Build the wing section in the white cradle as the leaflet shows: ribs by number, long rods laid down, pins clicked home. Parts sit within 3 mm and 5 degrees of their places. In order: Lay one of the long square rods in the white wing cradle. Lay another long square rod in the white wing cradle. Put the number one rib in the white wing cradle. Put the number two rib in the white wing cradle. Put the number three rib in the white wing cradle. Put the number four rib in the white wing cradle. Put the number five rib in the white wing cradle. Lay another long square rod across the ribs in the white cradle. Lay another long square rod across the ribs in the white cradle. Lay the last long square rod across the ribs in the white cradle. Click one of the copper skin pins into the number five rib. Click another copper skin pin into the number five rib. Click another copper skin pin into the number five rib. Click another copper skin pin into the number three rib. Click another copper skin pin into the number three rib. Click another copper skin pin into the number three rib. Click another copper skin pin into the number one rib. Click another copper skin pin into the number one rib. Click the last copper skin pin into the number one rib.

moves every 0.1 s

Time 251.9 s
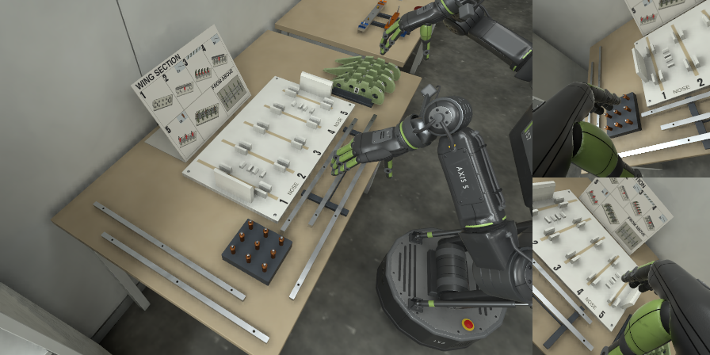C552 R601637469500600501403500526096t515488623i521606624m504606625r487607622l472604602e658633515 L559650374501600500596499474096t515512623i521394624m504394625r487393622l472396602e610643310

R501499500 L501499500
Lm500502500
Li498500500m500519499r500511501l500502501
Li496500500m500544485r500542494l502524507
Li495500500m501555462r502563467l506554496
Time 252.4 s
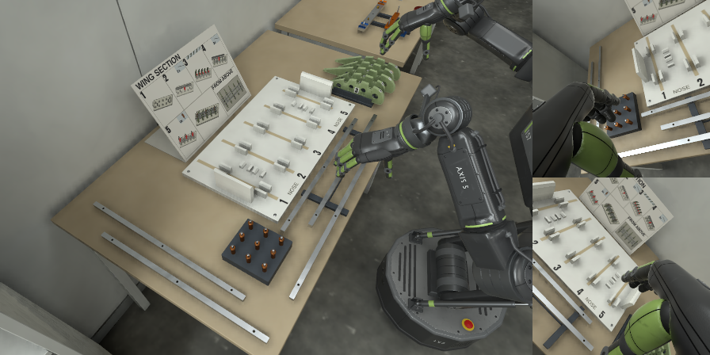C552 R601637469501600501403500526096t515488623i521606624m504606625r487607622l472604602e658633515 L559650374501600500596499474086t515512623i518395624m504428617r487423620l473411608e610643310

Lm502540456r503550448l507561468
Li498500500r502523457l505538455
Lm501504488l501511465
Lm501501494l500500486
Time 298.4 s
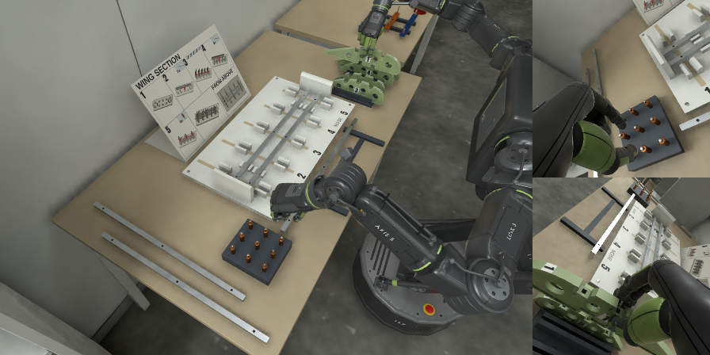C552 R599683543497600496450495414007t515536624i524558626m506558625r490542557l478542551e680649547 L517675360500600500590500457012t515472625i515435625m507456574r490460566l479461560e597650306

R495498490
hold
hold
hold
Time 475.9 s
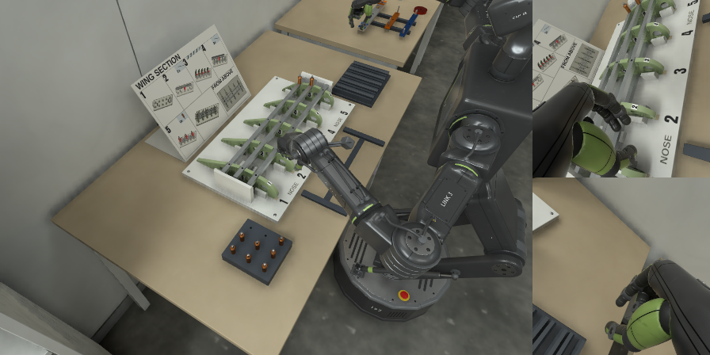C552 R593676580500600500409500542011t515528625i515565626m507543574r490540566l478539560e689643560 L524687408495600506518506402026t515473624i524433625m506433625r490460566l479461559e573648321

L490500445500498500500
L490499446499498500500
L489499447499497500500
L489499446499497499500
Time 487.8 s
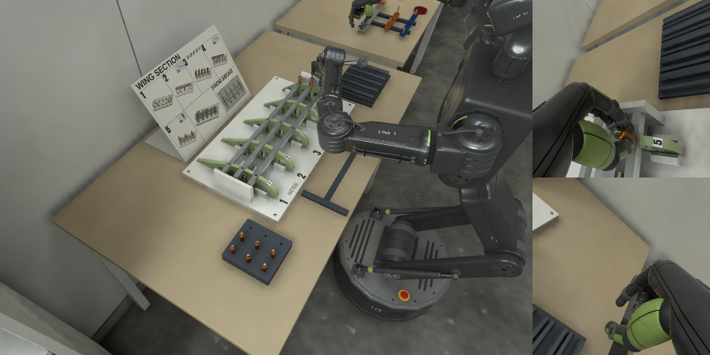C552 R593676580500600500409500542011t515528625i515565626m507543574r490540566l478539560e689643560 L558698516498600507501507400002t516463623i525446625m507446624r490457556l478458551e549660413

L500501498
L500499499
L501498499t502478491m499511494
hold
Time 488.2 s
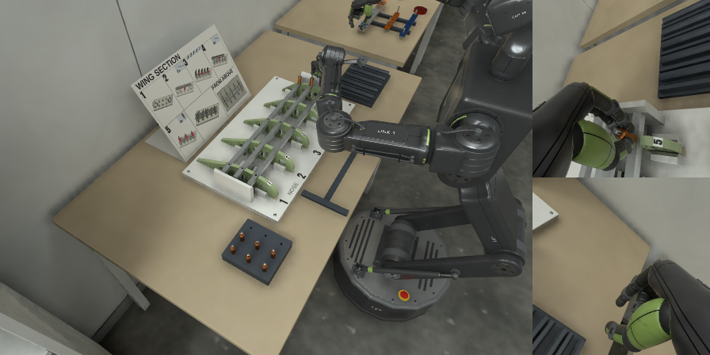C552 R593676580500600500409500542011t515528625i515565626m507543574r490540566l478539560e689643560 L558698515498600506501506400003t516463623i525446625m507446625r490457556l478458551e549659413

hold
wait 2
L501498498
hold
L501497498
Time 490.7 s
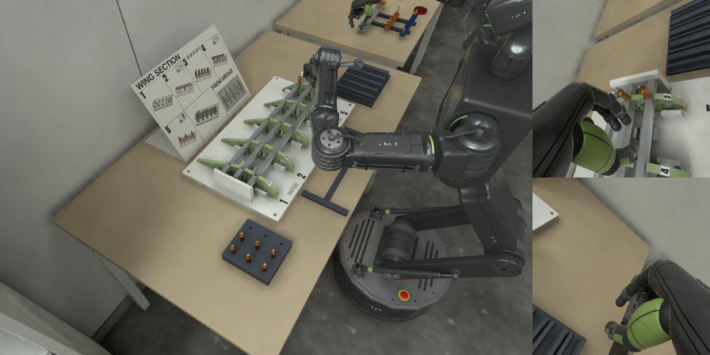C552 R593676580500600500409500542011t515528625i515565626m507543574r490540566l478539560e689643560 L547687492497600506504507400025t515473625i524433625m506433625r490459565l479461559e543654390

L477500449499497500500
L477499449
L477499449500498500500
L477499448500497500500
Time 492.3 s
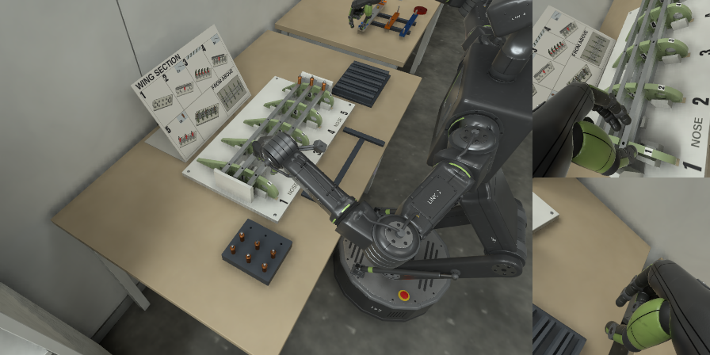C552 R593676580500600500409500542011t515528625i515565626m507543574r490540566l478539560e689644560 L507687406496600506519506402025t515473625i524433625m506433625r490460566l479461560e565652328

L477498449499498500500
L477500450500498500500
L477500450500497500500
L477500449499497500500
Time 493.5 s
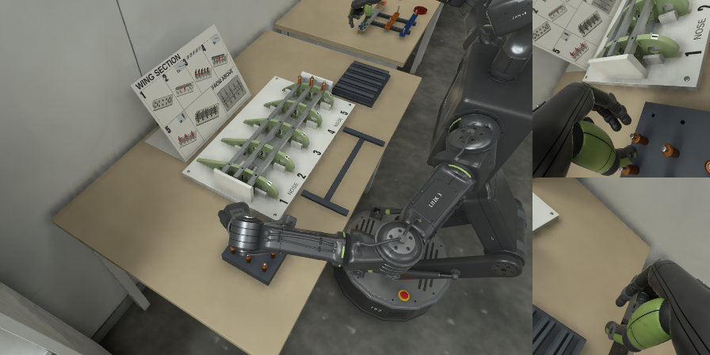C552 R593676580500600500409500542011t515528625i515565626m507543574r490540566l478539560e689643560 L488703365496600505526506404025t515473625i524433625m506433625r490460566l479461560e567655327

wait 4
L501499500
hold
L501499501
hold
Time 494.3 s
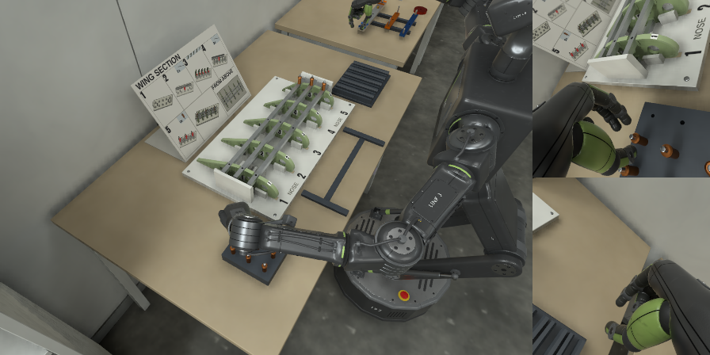C552 R593676580500600500409500542011t515528625i515565626m507543574r490540566l478539560e689643560 L488703365495600505526506404025t515473625i524433625m506433625r490460566l479461560e567655327

hold
hold
L500508501t500501500i500499500m500499500
L499517502
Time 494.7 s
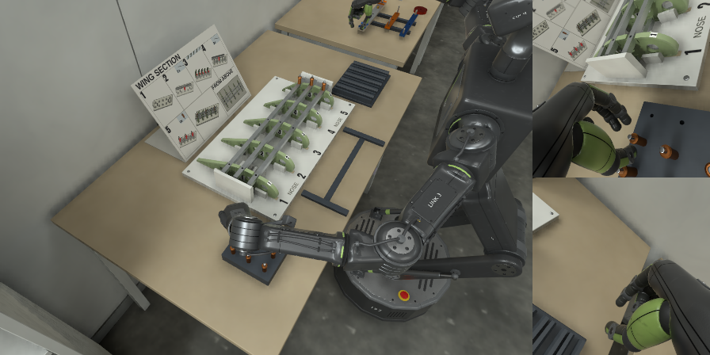C552 R593676580500600500409500542011t515528625i515565626m507543574r490540566l478539560e689643560 L488705365496600505526506404026t515473625i524433625m506432625r490460566l479461560e567656327

L500519501
L501516500
L501511500
L501508500
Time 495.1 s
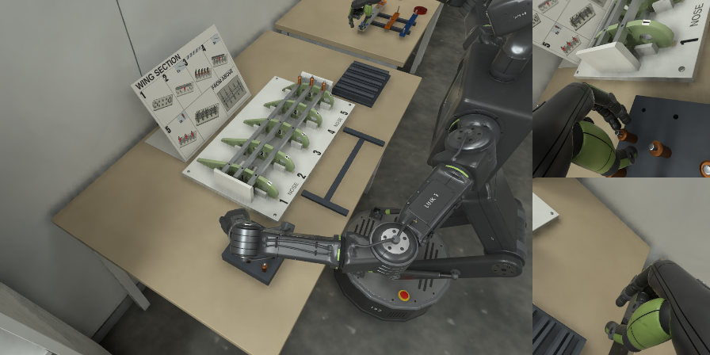C552 R593676580500600500409500542011t515528625i515565626m507543574r490540566l478539560e689643560 L488712366496600505526506404027t515474625i524432625m506432625r490460566l479461560e566658328

hold
hold
hold
Lt500494500i499505500m500504500
L501499499
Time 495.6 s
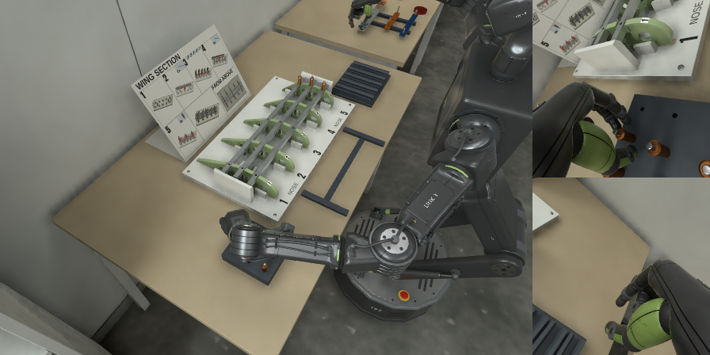C552 R593676580500600500409500542011t515528625i515565626m507543574r490540566l478539560e689643560 L488713366495600505526506404022t515471625i524435625m506434625r490460566l479461560e566658328

Lt500494500i500505500m500504500
Lt500494500i500505500m500504500
Lt500495500i500505500m500504500
Lt500495500i500505500m500505500
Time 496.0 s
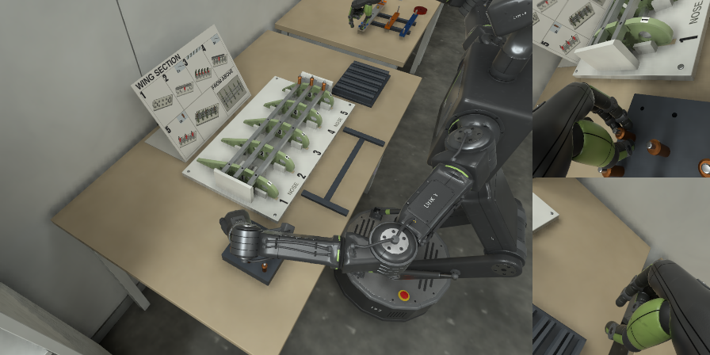C552 R593676580500600500409500542011t515528625i515565626m507543574r490540566l478539560e689643560 L488713366495600505526506404010t515465625i524441625m506439625r490460566l479461560e566658328

Li500504500m500505500
Lt500499499m500505500
Lt501494498i499502499m500501499l500500499
L501499500t501488496i499504498m500502498r500500497l501500498
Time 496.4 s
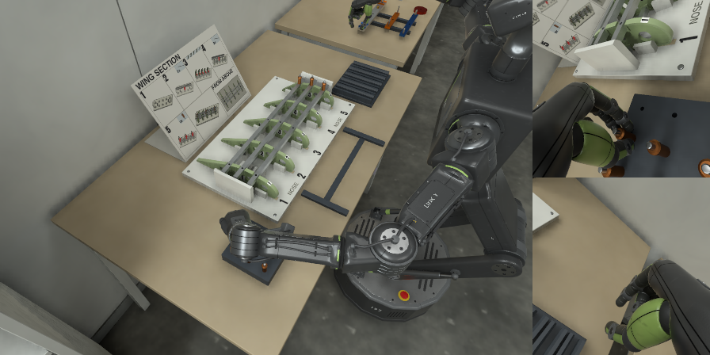C552 R593676580500600500409500542011t515528625i515565626m507543574r490540566l478539560e689643560 L488713366495600505526506404007t515463625i524443625m506442625r490460566l478461559e566658328

L501495500t502484494i499506497m500504497l501500497
L501488500t501486495r500500497
L501477500i499507498m500506498r500500497l501500497
L501468500m499506497r500500497
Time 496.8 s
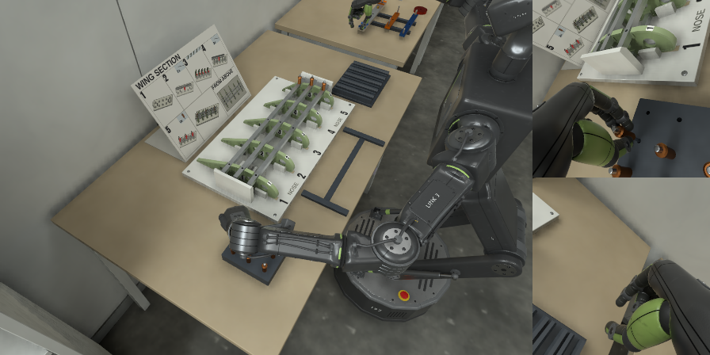C552 R593676580500600500409500542011t515528625i515565626m507543574r490540566l478539560e689643560 L488706366495600505526506404004t515461624i524443625m507441625r490460562l479461556e566657328

L501459500r500500497l501499498
L502452501r500500497l500500498
L503455508
L504466520r500499498l500500498e497490502
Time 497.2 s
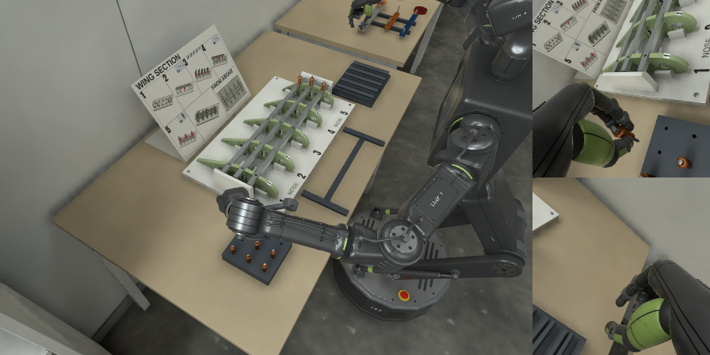C552 R593675580500600500409500542011t515528625i515565626m507543574r490540566l478539560e689643560 L488688368495600505526506404004t515461624i524443625m506442624r490461559l479461554e566653328

L505480526
L505491523
L504497516t502488496i498507497r499499499l500499499
L502499507501500500500
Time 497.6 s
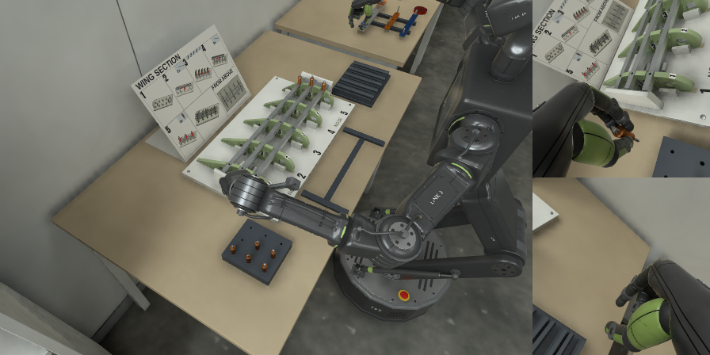C552 R593676580500600500409500542011t515528625i515565626m507543574r490540566l478539560e689643560 L490685377495600505526506404004t515461624i524443625m506442624r490459557l479460552e565651329

hold
Lr500499499l500499499
hold
hold
L503499511r500498499l500499500
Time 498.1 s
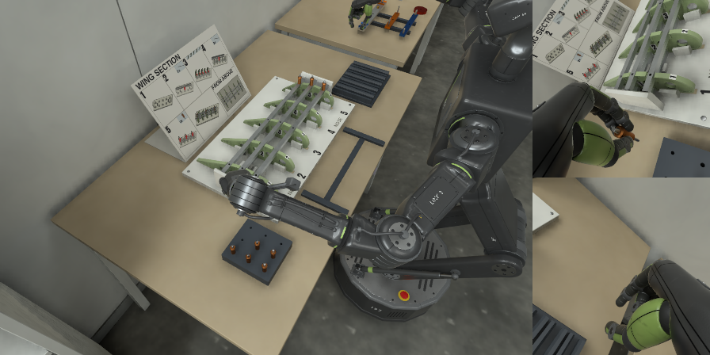C552 R593676580500600500409500542011t515528625i515565626m507543574r490540566l478539560e689643560 L489685377495600505526506404004t515461624i524443625m505442624r490458556l478459551e565651329

L505499523
L507499536
L508499544
L509498549
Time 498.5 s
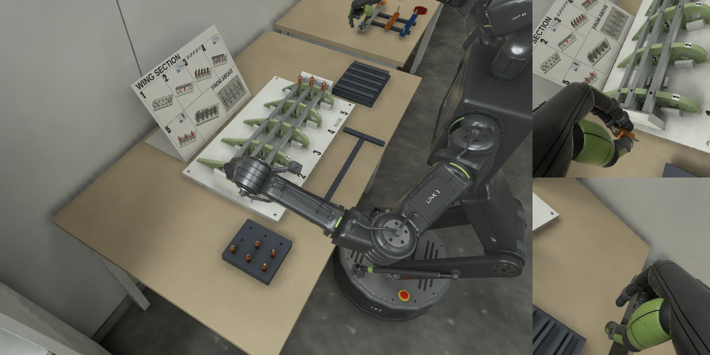C552 R593676580500600500409500542011t515528625i515565626m507543574r490540566l478539560e689643560 L492685391496600505526506404004t515461624i524443625m505442624r490457556l478458551e563652331

L510498551
L510498551e487500517
L510499552e486500520
L510499552e485499522
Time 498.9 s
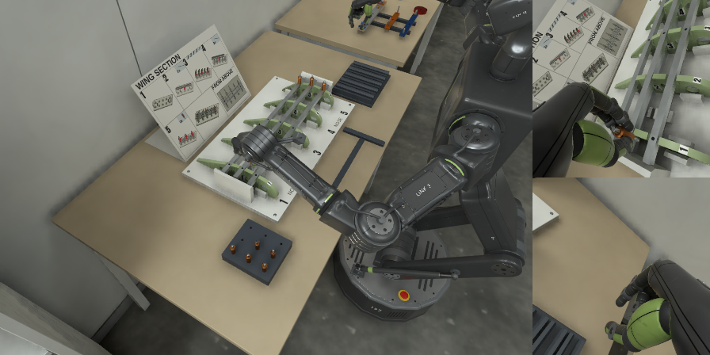C552 R593675580500600500409500542011t515528625i515565626m507543574r490540566l478539560e689643560 L495685413496600505526506404004t515461624i524443625m505442624r490457556l478458551e557653339

L510499552
L510498551
L510498551
L509499551
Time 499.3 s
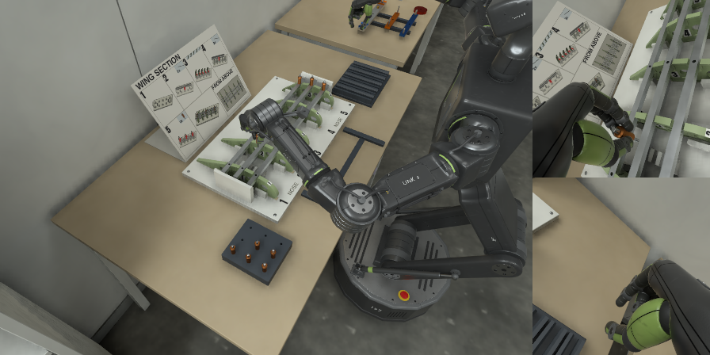C552 R593676580500600500409500542011t515528625i515565626m507543574r490540566l478539560e689644560 L499685436496600505526505404004t515461624i524443625m505442624r490457556l478458551e550653351

L509499551
L510499551
L510499551e490496538
L509499550
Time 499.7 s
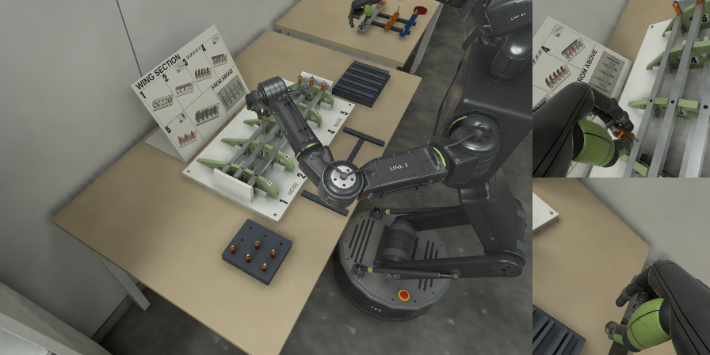C552 R593676580500600500409500542011t515528625i515565626m507543574r490540566l478539560e689644560 L503685458496600504526505404004t515461624i524443625m505442624r490457556l478458551e544653367

L509499548
L508505539
L506510528
L503515515
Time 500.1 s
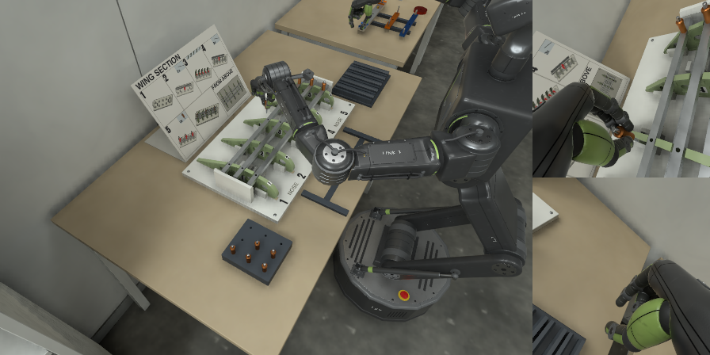C552 R593676580500600500409500542011t515528625i515565626m507543574r490540566l478539560e689643560 L505687474496600504526505404004t515461624i524443625m505442624r490457556l478458551e543653381

L501515504
L500510499
hold
hold
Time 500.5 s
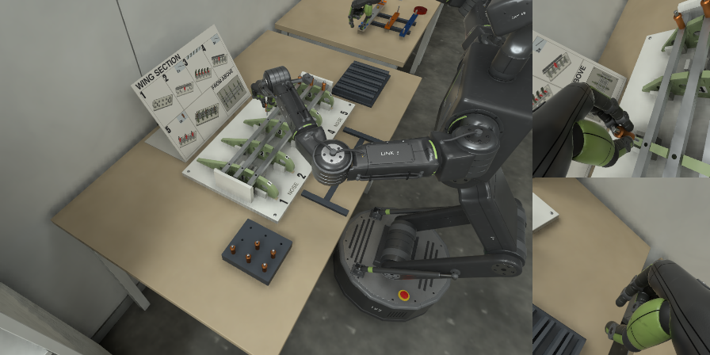C552 R593676580500600500409500542011t515528625i515565626m507543574r490540566l478539560e689643560 L506692477495600505526506404004t515461624i524443625m505442624r490457556l478458551e543655382

hold
L503503497
L504507495
L502509495500500499500
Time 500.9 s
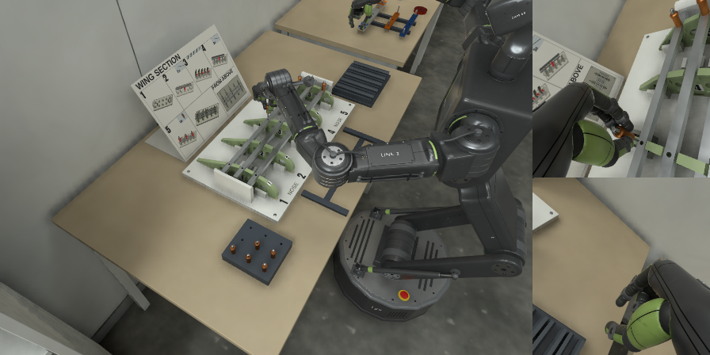C552 R593676580500600500409500542011t515528625i515565626m507543574r490540566l478539560e689643560 L507694476495600505526506404004t515461624i524443625m505442624r490457556l478458551e543656381

L501507497
L501506499
L501506499
Lt501489496i498508497m501505498
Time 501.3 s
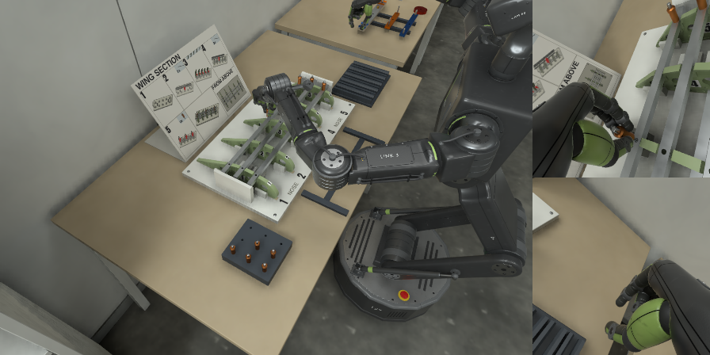C552 R593676580500600500409500542011t515528625i515565626m507543574r490540566l478539560e689643560 L507697476496600505526506404004t515461624i524443625m505442624r490457556l478458551e543658381

L500501498
hold
hold
L501502499t501485495i498509497m499506498
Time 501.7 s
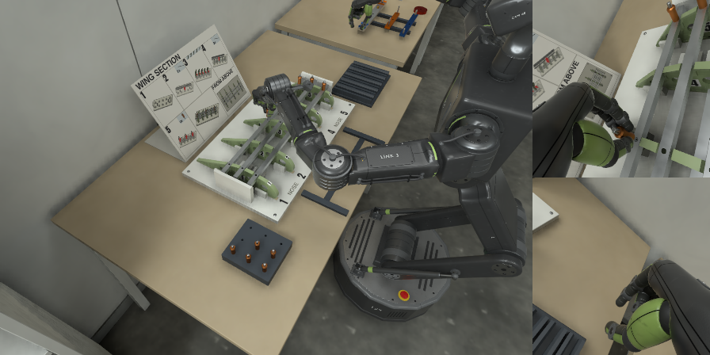C552 R593676580500600500409500542011t515528625i515565626m507543574r490540566l478539560e689643560 L507697476496600505526506404004t515461624i524444625m507441624r490457556l478458551e543658381

L501505499t502478491i497512495m499510496
L501507499
L500509498t503478491i497513495m500511495
L500510498
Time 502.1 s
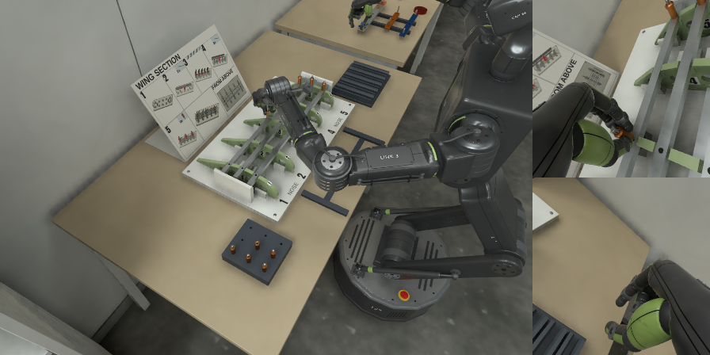C552 R593676580500600500409500542011t515528625i515565626m507543574r490540566l478539560e689643560 L507699476496600505526506404003t514460624i523444625m506442624r490457556l478458551e543659381

L501511498e500502501
L501513498
L500512498
hold
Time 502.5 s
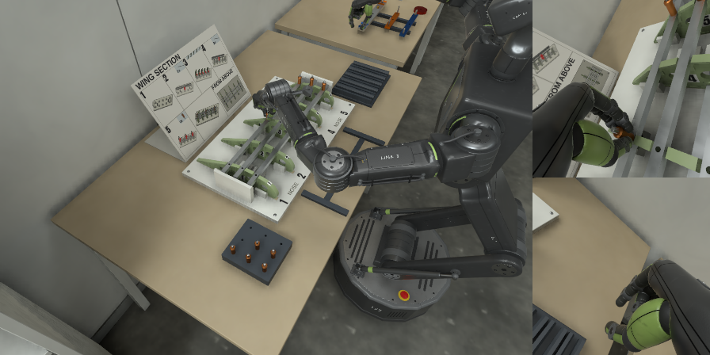C552 R593676580500600500409500542011t515528625i515565626m507543574r490540566l478539560e689643560 L507701476496600506526507404003t513461624i523445625m506442624r490457556l478458551e543660381

L501509498
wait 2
L501505498
L501501498t505478491
L501499498
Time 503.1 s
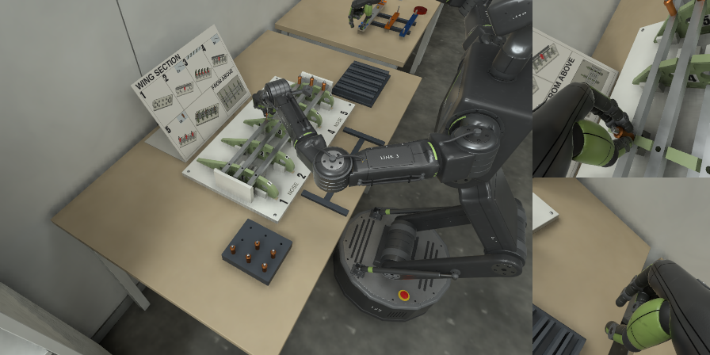C552 R593676580500600500409500542011t515528625i515565626m507543574r490540566l478539560e689643560 L507701476496600505526506404003t513461624i523445625m506441624r490457556l478458551e543660381

L501498499
L501497499
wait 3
Lt504483493i498509496m500508496
Lt501494498i499503499m500503499
Lt500501500i500499500m500499500
Lt500503500i500497500m500497500
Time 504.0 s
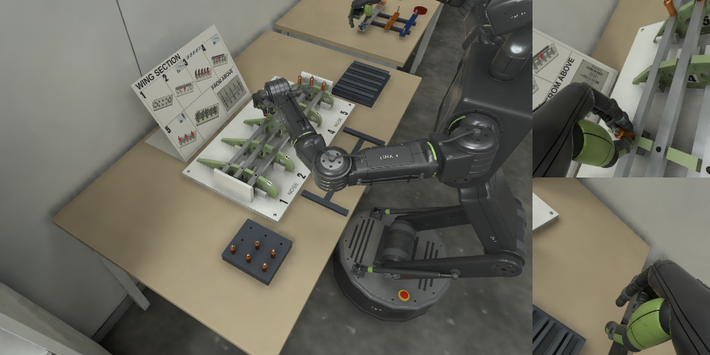C552 R593676580500600500409500542011t515528625i515565626m507543574r490540566l478539560e689643560 L507701476496600505526505404005t514462624i523443625m506441625r490457556l478458551e543659381

Lt500505500i500495500m500495500
L500499498t501511500i500490500m500490500r500502503l501502502
Lm500492500r500501503l500501502
Lt501506500i500495500m500498500r500502506l501502505
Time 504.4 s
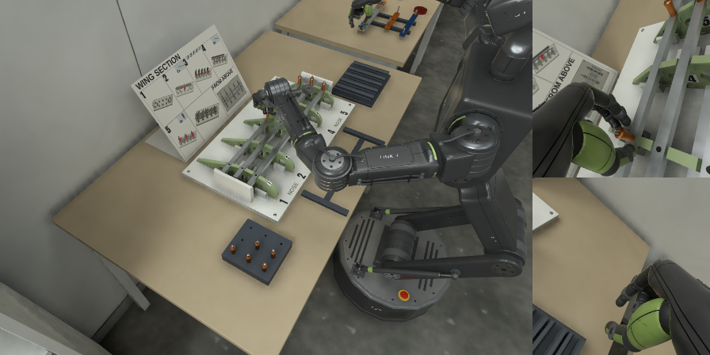C552 R593676580500600500409500542011t515528625i515565626m507543574r490540566l478539560e689643560 L507701476496600505526505404026t514473624i523433625m506431625r490458559l478459553e543659381

L501497499r500501503
L501487498l500501503
L500476496r500500502l500500502
L499469484
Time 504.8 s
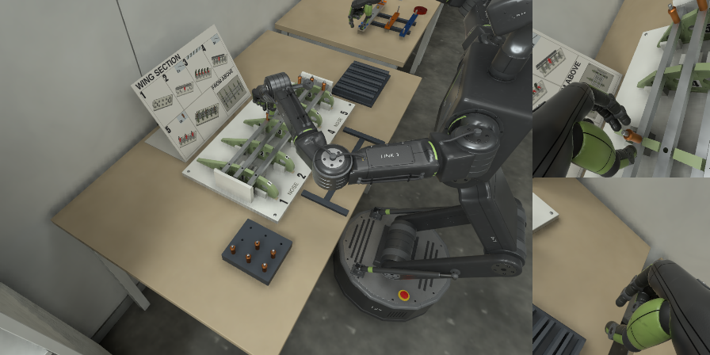C552 R593676580500600500409500542011t515528625i515565626m507543574r490540566l478539560e689643560 L507696476496600505526506404026t515473624i523433625m506433625r490459562l478461557e543657380

L499469470r500500502l501500502
L497479455r500500502e503490464
L497492446r500500502l500500502
L496498443l500500501
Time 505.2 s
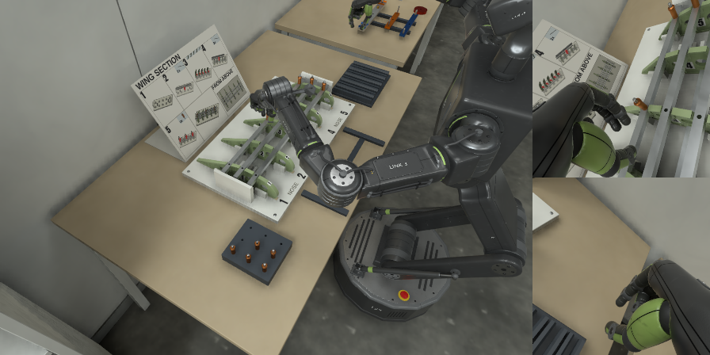C552 R593676580500600500409500542011t515528625i515565626m507543574r490540566l478539560e689643560 L505687456496600505526506404026t515473624i523433625m506433625r490459565l479461559e545654365

L496499443500500500500r500501501
L497500443r500501501
L497500443
L496499444
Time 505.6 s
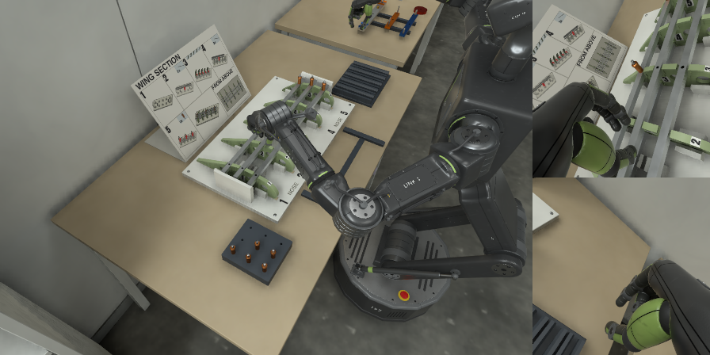C552 R593676580500600500409500542011t515528625i515565626m507543574r490540566l478539560e689643560 L504687435495600505526506404026t515473624i523433625m506433625r490460566l479461559e552655347

L496499443e520496466
L497500444e521493468
L497499443
L496500443
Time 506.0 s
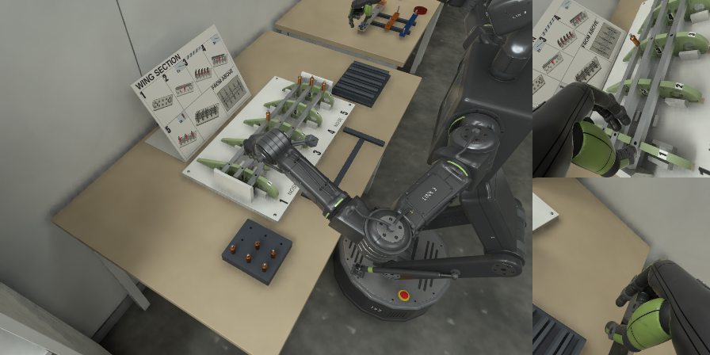C552 R593676580500600500409500542011t515528625i515565626m507543574r490540566l478539560e689643560 L502687408496600505526506404026t515473624i523433625m506433625r490460566l479461559e562653332

L496499443
L497499444
L497499443
L497499444
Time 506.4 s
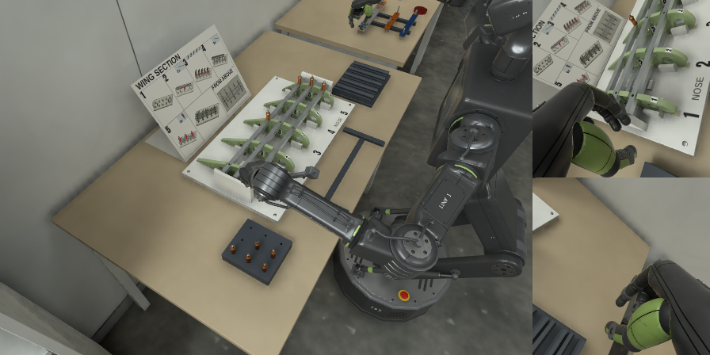C552 R593676580500600500409500542011t515528625i515565626m507543574r490540566l478539560e689643560 L501687386496600506526506404026t515473624i523433625m506433625r490460566l479461559e571651323

L497500445
L497506446499500500500
L497513450
L498523465
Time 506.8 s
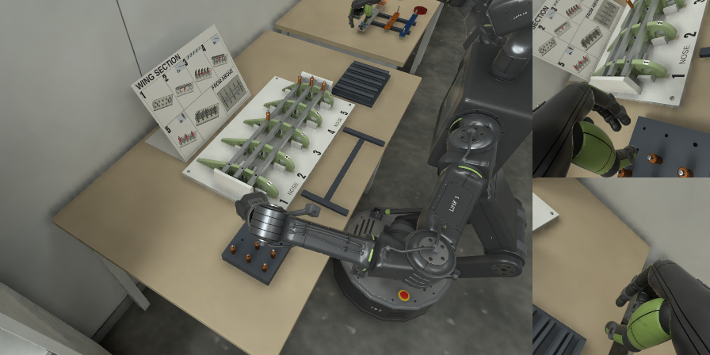C552 R593676580500600500409500542011t515528625i515565626m507543574r490540566l478539560e689643560 L499690364496600505526506404026t515473624i523433625m506433625r490460566l479461559e577649319

L499531482
L500529494
L500521499
L501510500
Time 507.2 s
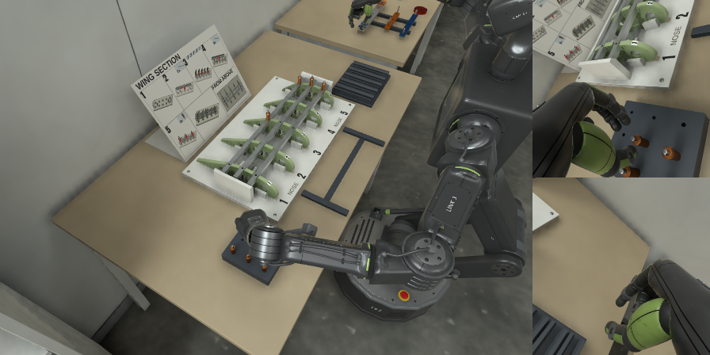C552 R593676580500600500409500542011t515528625i515565626m507543574r490540566l478539560e689643560 L499703359496600505526506404026t515473624i523433625m506433625r490460566l479461559e577651318

hold
hold
hold
L500508500t500501500i500499500m500499500
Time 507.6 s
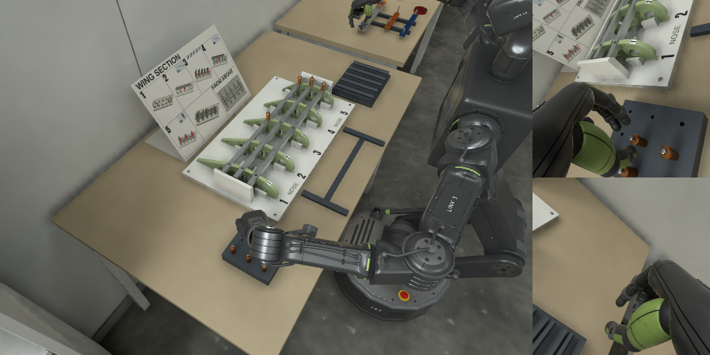C552 R593675580500600500409500542011t515528625i515565626m507543574r490540566l478539560e689643560 L499703359496600505526506404026t515473624i523433625m506433625r490460566l479461559e577651318

L500517500
L500519500
L500516500
L501512501500501501500
